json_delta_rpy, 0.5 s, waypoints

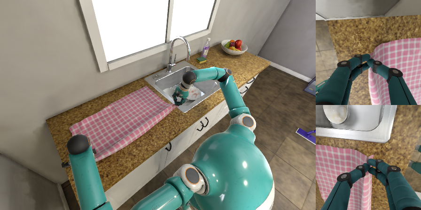R 469 -83 1020, 19 2 -98, -97 -15 -19, 0, tips 0 -5 146, 12 7 147, -12 6 147. L 438 526 1019, 18 7 -98, 97 -16 16, 0, tips 0 6 144, 12 -4 146, -12 -3 146. Camera 60 464 1722, 49 -45 -74, -64 -77 5

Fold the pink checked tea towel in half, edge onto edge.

{"right": {"position": {"x": -53.9, "y": 0.0, "z": -30.8}, "rotation": {"roll": -1.0, "pitch": 11.7, "yaw": 1.0}, "thumb": {"thumb_x": 0.0, "thumb_y": 11.4, "thumb_z": -5.6}, "index": {"index_x": 0.0, "index_y": -8.1, "index_z": -3.8}, "middle": {"middle_x": 0.0, "middle_y": -8.9, "middle_z": -4.0}}, "left": {"position": {"x": -54.3, "y": 0.9, "z": -35.8}, "rotation": {"roll": -2.8, "pitch": 11.2, "yaw": -1.5}, "thumb": {"thumb_x": 0.0, "thumb_y": -25.2, "thumb_z": -16.2}, "index": {"index_x": 0.0, "index_y": 22.1, "index_z": -12.8}, "middle": {"middle_x": 0.0, "middle_y": 20.9, "middle_z": -12.6}}}
